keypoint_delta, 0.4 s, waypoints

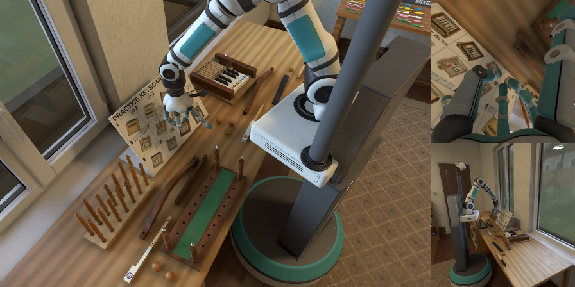R -129 823 778, 3 100 -2, -61 1 -79, 18, tips 0 -17 146, 112 -37 130, 10 14 146, -10 14 146, -112 -36 130. Base. Camera 1017, 0 77 63, 100 0 0

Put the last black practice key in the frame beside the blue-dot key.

R593515584518501490475501505t500495500i502499498m503504500r497505500l498499498 B500500500
